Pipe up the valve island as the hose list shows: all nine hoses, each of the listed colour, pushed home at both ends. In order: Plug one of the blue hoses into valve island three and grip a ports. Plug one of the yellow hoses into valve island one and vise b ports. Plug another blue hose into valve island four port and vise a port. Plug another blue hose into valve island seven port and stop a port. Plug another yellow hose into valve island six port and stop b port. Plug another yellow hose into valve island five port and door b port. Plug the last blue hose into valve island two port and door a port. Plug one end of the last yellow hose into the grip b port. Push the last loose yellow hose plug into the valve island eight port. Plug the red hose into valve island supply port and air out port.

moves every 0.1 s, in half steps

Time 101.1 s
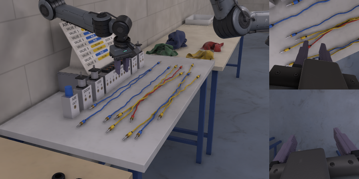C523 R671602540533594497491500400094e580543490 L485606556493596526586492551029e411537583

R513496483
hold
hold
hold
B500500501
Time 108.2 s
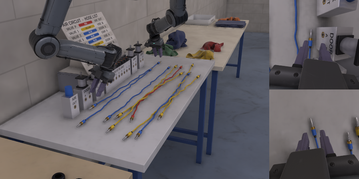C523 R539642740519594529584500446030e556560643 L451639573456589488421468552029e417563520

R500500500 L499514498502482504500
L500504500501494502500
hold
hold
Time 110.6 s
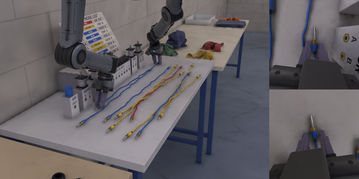C523 R538655740516594530588500452030e550557648 L455655572478594473412494548019e443572509

hold
hold
hold
hold
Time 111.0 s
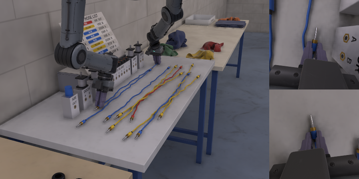C523 R538655740516594530588500452013e550557648 L455655572479594473412494548013e443572509

hold
hold
hold
R500480500500496500500 L500482500500502500500
R500460500500492500500 L501462502500506500500
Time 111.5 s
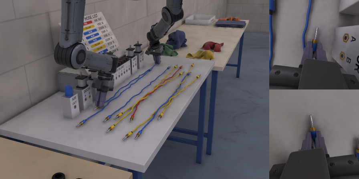C523 R538654740515594530589501454012e552558647 L455653572478594473413494549012e442571509

R500454496500482500500 L504452507503516501500
R497452490500472500500 L507450512505526502500
R496456484500466500500 L514454518505530502500
R495464478500464500500e544510468 L522460520505532502500
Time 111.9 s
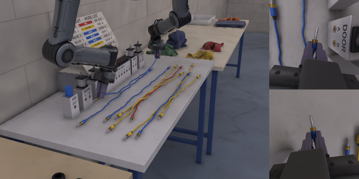C523 R537643737510594533596500471012e561562639 L457643574473594480423491563012e431569511

R497468472500464500500 L527464526508532503500
R497470468500464500500 L531470529507532501500
R495476464500464500500 L532474531505532502500
R496480462498464501500 L535478531505532502500
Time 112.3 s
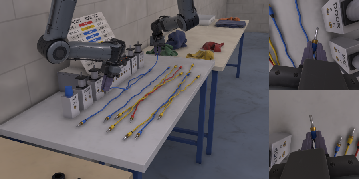C523 R536637731500594535600500499012e569564631 L463636580468594493441486579012e425567518

R497482461498464501500 L537482535507532501500
R496486459499466498500 L538484534507532501500
R495488455499466498500 L538486534506532503500
R493490456500464500500 L537488537506532503500
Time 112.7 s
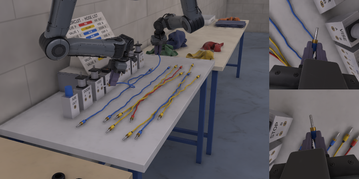C523 R535633721492594534597499525012e574565624 L472632588466594506462481591012e424566527

R493492456498464501500 L538490539507532501500
R493494456498466501500 L537492539507534501500
R488498456498464501500 L532496544507534501500
R484500457500464500500 L531498545507532501500
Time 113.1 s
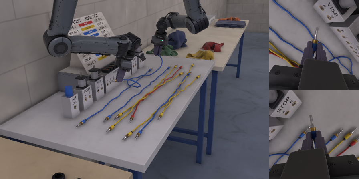C523 R533632711483594530586500551012e578565620 L480631597468593519487476596012e426565535

R480502458500464500500 L527502547507532501500
R477506460498464501500 L523506549505532502500
R473510462498466501500 L517512550505532502500
R472514465500466500500 L514514552507532501500
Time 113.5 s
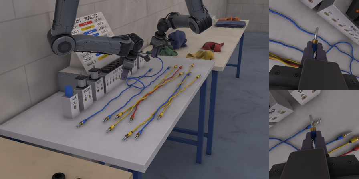C523 R529633702475594524569500572012e582565618 L485632608473591531511471595012e428565539

R470518468500464500500 L506518549508532503500
R469520471500464500500 L502522546508532503500
R468520478500468500500 L499520541507530501500
R473520483500472500500 L497516533504524500500
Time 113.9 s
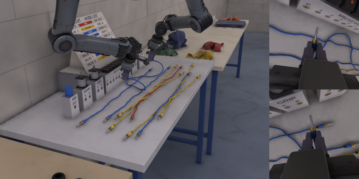C523 R522637696470594517548500588012e582564620 L486636618480589541534467588012e428564542

R484512491500484500500 L496510518502514499500
hold
hold
hold
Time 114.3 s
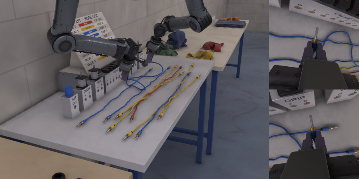C523 R520638695469594515541499591012e582564621 L485638620483589543539466585012e428564541

R493500488 L504502516
R484504474 L511504533
R477510465498500501500 L516506548
R472514465 L514512556
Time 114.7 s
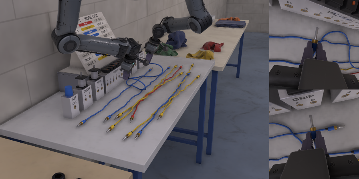C523 R517640690469594514541500591012e582564618 L487639627483589543539466586012e433565544

R471522479 L504522550
R472528494 L492530536
R473520505 L481522524
R477510508 L477510517
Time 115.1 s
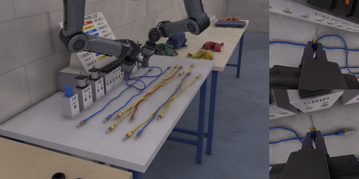C523 R510644688468594514541501591012e578566618 L486644635483589543539466586012e438565548

R481502508 L478504509
R483500507 L481502508
R484500508 L483500507501500502500
R484500508501500502500 L484498508
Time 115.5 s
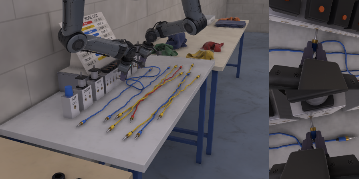C523 R507645690468594514541501591012e575566620 L482644637483588543539466585012e437565548

R481498508 L483498507
R481498508501502502500 L483498507501498502500
R478496509 L478498509
R474496511 L473498512
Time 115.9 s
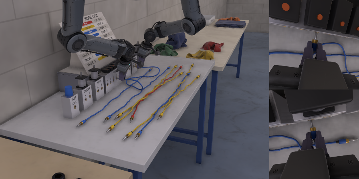C523 R505645690469594514542501591012e573567621 L480644638483588543539466585012e436565548

R473496512503500505500 L469498514502498504500
R474494511504500507500 L473498512502496504500
R469492514504500507500 L466496513503496505500
R463492515503500510500 L461496516504496507500
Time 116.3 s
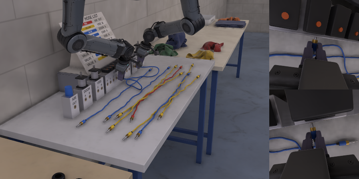C523 R503645691468594514541500591012e572567622 L479644639483588543539466586012e436565547

R457492518 L456496519
R454490520 L450494522
R449490523 L446494522
R450494522 L449494520
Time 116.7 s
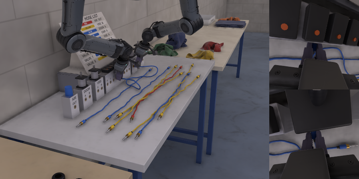C523 R501645692467593514541501591012e570567623 L476644640482588544539466585012e435565547

R461492516
L454494520502494508500
hold
R461492516505500509500
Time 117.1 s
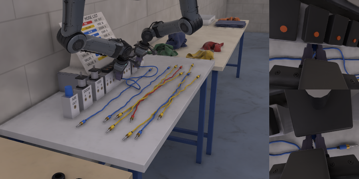C523 R501645692468594514541501591012e569567624 L476644640482589543539466586012e435565547

hold
hold
R478496509502500504500 L473496510503498505500
R493500504502500499500 L490500503503500501500e497498504
R504500500 L502500499
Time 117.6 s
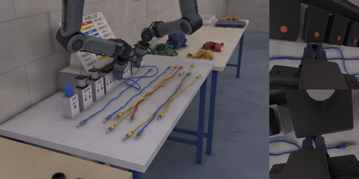C523 R501645692469594514541501591012e570567623 L476644640483589543539466585012e435565547

R510500497501500502500 L509500495501500502500
R511500494 L510500493
R509502495 L508500494
R505502497 L503500496
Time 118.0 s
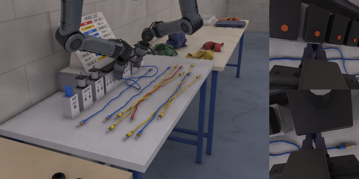C523 R501644692467593514541500591012e572567622 L476644640482588544539465585012e435565548

R500502500 L499500498
L499500498
L500500500
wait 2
R502502499499502498514 L500500500500500500514
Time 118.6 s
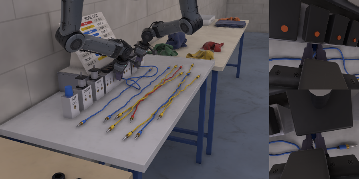C523 R501644692468594514541501591012e571567623 L476644640482588544539465585012e435565548

hold
hold
R503502501
hold
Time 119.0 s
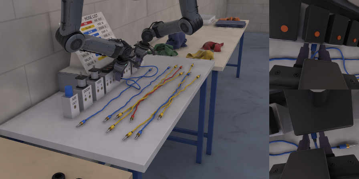C523 R501645692468594514542501591026e571567623 L476644640482588544539465585026e435565548

hold
R504490498 L502490495
R509470495 L505474488
R520452496500506500500 L513458477497496499500
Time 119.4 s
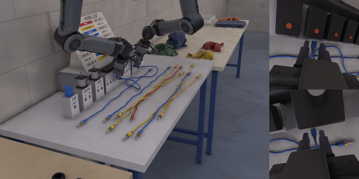C523 R502640692468594514543501591026e572567622 L477640638482588544539466586026e434565546

R539442497500516500500 L522446464496488500500
R559452500500526500500 L535452446495480498500
R578476506499534498500e527500461 L550474428493474499500
R586496509500536500500e528500458 L556494423491474500500
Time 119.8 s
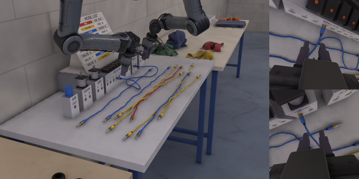C523 R517632692473594521561500579026e578567615 L486632625477590536525470592026e434566543

R587508511500534500500 L554508431493476499500
R573514509500530500503 L544514443495478498503
R554516508500524500500 L530516459496484500500
R531512504500514500500 L516512475496490500500
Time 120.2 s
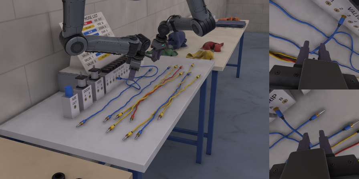C523 R531635694477594526576501565026e583566608 L494635614473592529511473596026e439567544

R513506502500506500500 L506506490
hold
hold
hold
hold
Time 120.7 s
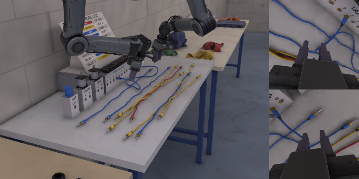C523 R532635694477594526577501564029e584566608 L494635613473592528510474596029e440567544

hold
B496499502
B486496510
L504500498 B473491520
